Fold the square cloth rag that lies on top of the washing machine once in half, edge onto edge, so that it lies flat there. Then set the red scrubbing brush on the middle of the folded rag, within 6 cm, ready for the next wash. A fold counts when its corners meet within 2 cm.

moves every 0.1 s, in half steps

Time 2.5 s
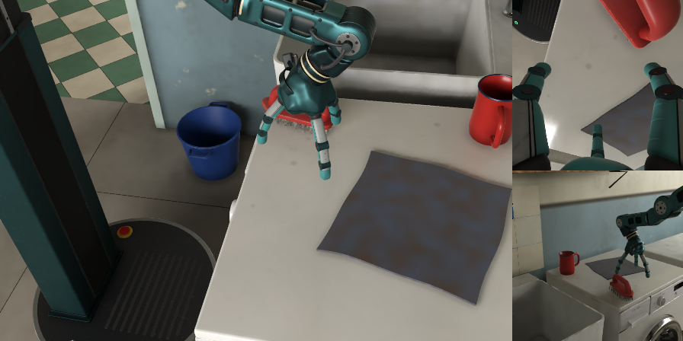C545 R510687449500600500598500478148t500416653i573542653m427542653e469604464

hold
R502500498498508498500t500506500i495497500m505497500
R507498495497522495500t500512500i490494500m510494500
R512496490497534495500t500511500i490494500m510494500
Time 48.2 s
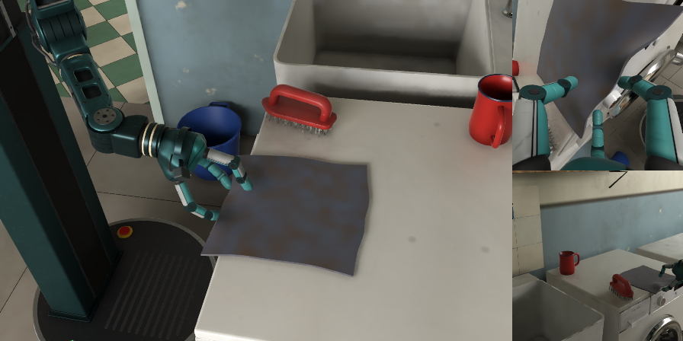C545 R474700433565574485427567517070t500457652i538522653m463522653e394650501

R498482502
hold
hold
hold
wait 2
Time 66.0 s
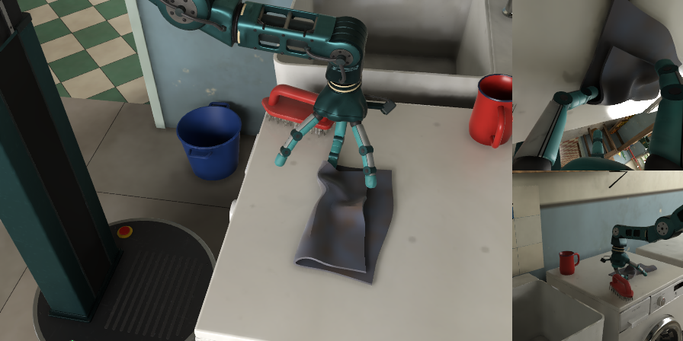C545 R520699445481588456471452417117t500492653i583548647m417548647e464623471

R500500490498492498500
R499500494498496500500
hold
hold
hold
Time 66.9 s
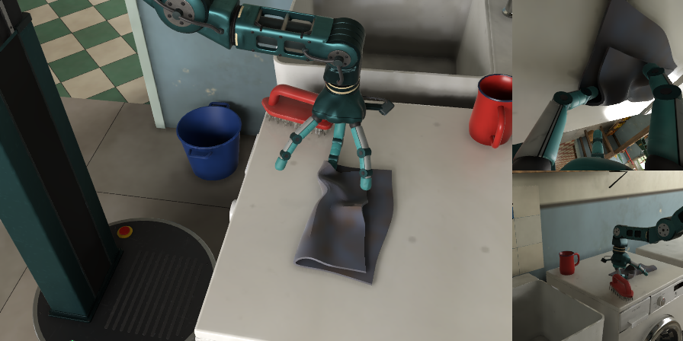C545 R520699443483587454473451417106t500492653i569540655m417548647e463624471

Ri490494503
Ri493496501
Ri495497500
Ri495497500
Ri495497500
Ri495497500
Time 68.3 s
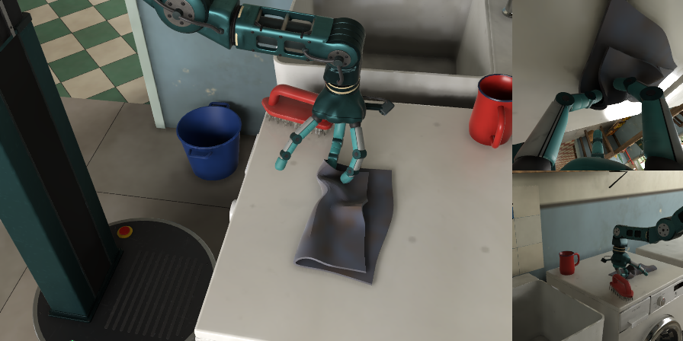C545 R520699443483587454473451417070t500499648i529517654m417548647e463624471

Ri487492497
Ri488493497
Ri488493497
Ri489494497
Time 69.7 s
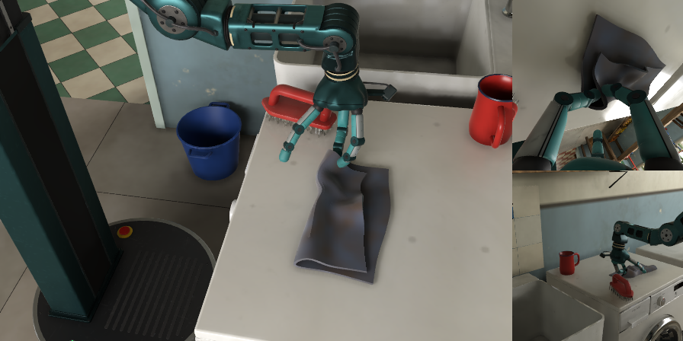C545 R523693445491588453469453418060t500496649i513508652m417548647e459628472

R527488508497500485500i486492492
R525492507497500487500
R521494506496500489500i486492492
R514496503498500491500
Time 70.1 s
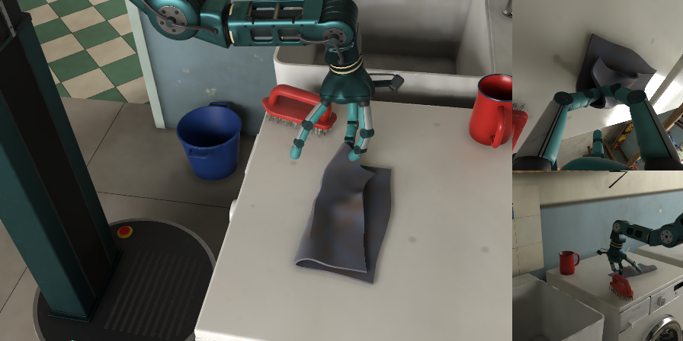C545 R528692446498587451464454419060t500496650i513507652m417548647e459629474

R506498501
R502498500i486492492
hold
Ri486492492
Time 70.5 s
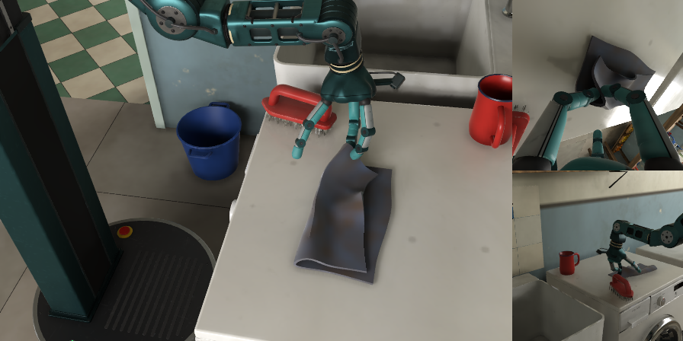C545 R529691447499587451464454419060t500495650i512507652m417548647e458630474

Ri486492492
hold
hold
hold
hold
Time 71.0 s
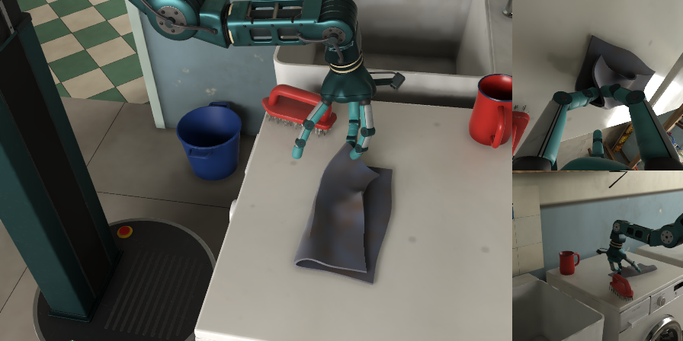C545 R529691447499587451464454419060t500493651i511506652m417548647e458630474

hold
hold
hold
hold
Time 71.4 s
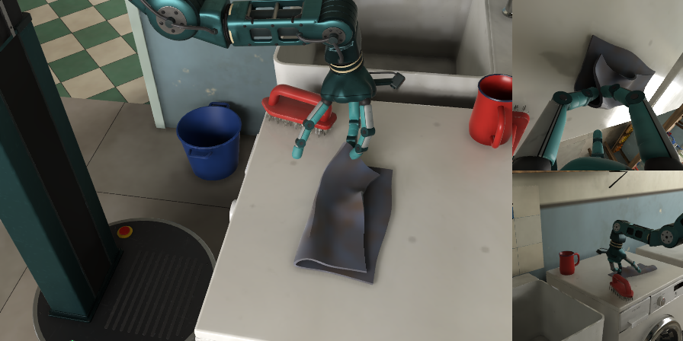C545 R529691447499587451464454419060t500493651i511506652m417548647e458630474

hold
hold
hold
hold
hold
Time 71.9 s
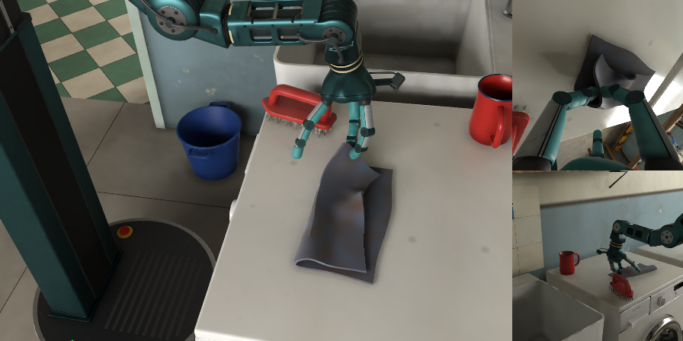C545 R529691447499587451464454419060t500492652i510506651m417548647e458629474

hold
hold
hold
hold
hold
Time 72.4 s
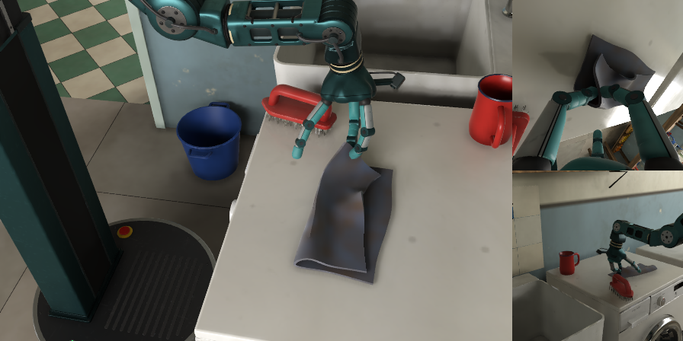C545 R529691447499587451464454419060t500492652i510506651m417548647e458630474

hold
hold
hold
hold
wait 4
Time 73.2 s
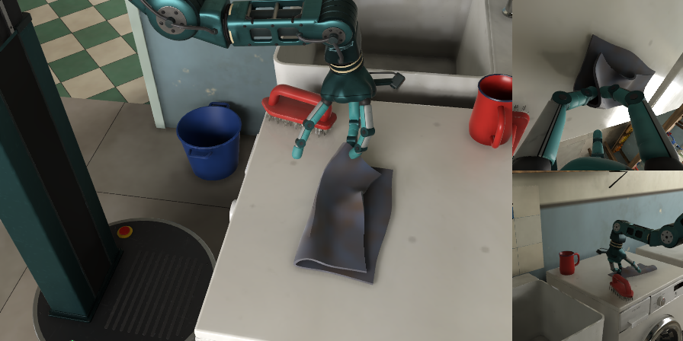C545 R529691447499587451464454419060t500491652i509505651m417548647e458630474

hold
hold
hold
hold
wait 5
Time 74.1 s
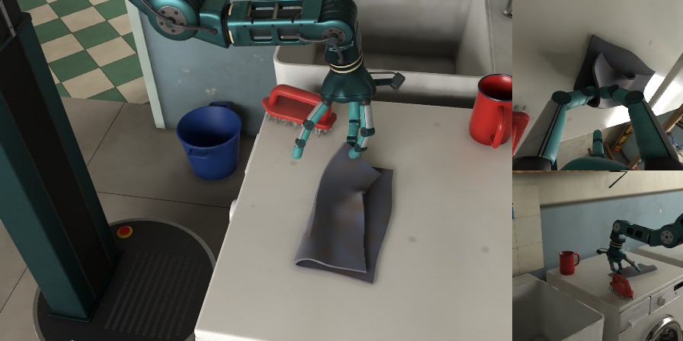C545 R529691447499587451464454419060t500490652i508505650m417548647e458630474

hold
hold
hold
hold
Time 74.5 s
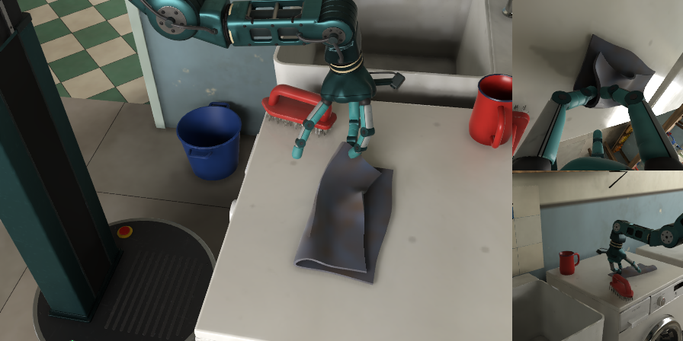C545 R529691447499587451464454419060t500490652i508505650m417548647e458630474

hold
hold
hold
hold
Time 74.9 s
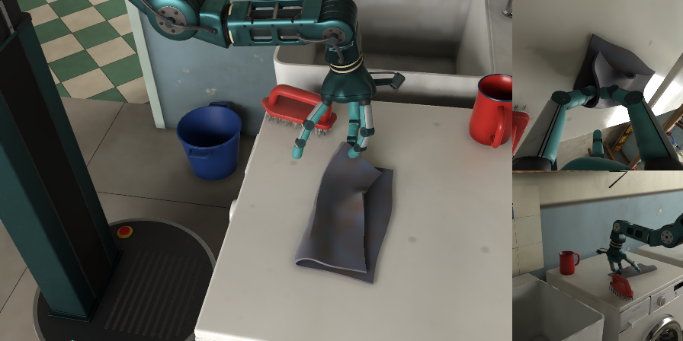C545 R529691447499587451464454419060t500490653i507504650m417548647e458630474

hold
hold
hold
hold
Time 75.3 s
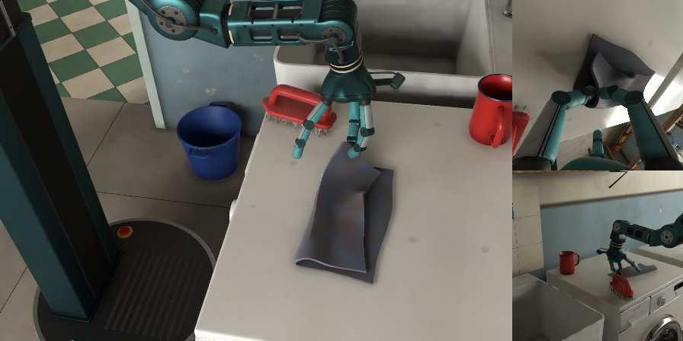C545 R529691447499587451464454419060t500489653i507504650m417548647e458630474

hold
hold
hold
hold
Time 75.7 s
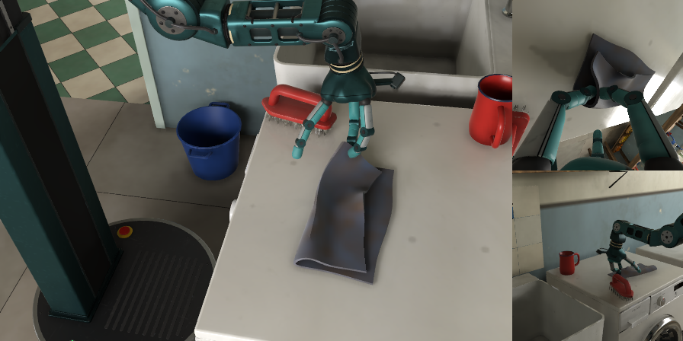C545 R529691447499587451464454419060t500489653i507504649m417548647e458630474

hold
hold
hold
hold
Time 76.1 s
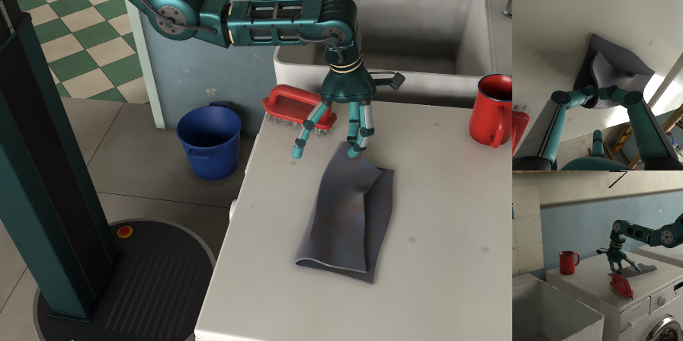C545 R529691447499587451464454419059t500489653i506504649m417548647e458630474

hold
hold
hold
hold
